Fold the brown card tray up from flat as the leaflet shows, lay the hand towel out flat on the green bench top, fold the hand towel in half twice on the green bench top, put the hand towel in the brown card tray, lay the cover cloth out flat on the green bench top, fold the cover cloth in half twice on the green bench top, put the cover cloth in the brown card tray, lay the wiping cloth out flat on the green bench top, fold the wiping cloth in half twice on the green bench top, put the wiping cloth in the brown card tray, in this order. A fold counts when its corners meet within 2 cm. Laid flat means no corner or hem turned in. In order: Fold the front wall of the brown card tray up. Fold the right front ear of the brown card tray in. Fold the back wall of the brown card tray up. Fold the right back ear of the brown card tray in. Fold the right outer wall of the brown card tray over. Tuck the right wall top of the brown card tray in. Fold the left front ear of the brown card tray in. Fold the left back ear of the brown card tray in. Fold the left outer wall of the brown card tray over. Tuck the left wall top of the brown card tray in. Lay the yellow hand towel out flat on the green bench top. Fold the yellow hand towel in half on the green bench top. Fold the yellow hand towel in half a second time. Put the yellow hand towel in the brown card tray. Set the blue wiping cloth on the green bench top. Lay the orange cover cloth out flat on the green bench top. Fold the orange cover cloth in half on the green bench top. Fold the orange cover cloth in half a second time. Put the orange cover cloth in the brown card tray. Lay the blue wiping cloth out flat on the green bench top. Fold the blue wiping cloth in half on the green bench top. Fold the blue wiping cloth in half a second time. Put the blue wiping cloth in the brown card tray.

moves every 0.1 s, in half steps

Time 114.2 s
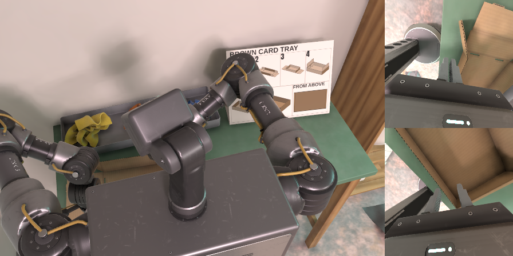C552 R476774400479598500519504598039e531681439 L423775373500600500483500599005e372677390

R476502479507474504500
R479502482507476504500
R480500483507478504503
R483498483507480504500
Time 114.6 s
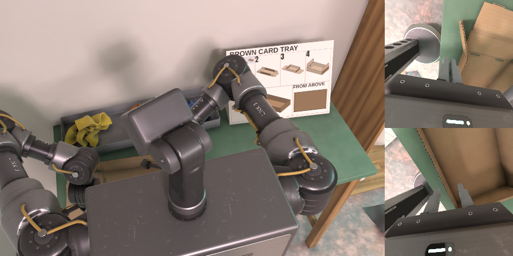C552 R471775396476597501502499600042e525681437 L423775373500600500483500599005e372677390

R486500485506482502500
R488500487504482501500 L500500500
R485500490504484501500
R485500490506486502500
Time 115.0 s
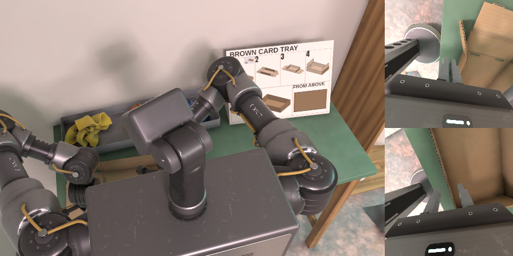C552 R468775394475597502490495599042e521681435 L423775373500600500483500599005e372677390

R487502491505488504505
hold
R498500499500498500500
R500500500500500500497
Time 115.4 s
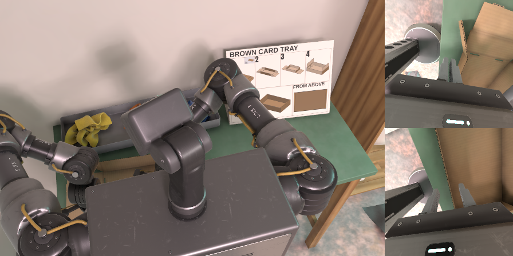C552 R466775393473596502484493599047e520681435 L423775373500600500483500599005e372677390

hold
hold
hold
hold
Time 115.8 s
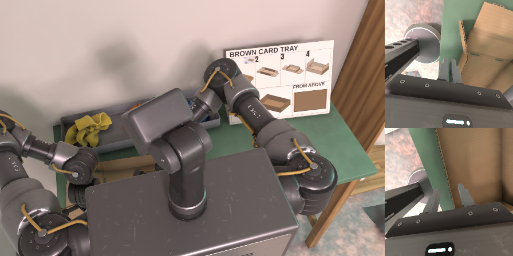C552 R466775393473596502484493599044e520681434 L423775373500600500483500599005e372677390

R500514500497498500500 L493502496
R497528500494498498495 L482506493
R496546502491500498500 L472510489e461520463
R492558503491500498493 L468512488e451530452
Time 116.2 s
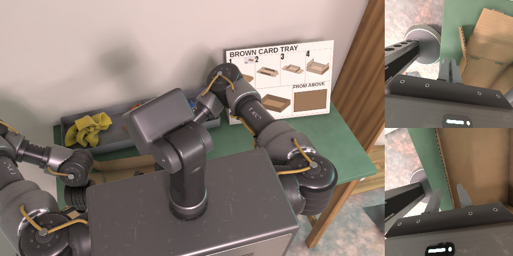C552 R466781393474597498484498599033e522686434 L420777371500600500483500599005e368679386

R496566502493500499500 L466518487
R498566499496498499494 L468524488
R501552498 L478530492
R501540498500500500484 L488532495
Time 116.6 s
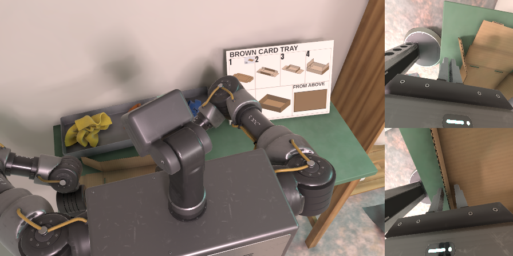C552 R465794393475597495483500598019e524696433 L414782369500600500483500599005e360685377

R500520500 L494534500
R500508500502500501488 L496532505
R500500500 L499528504
L499520504
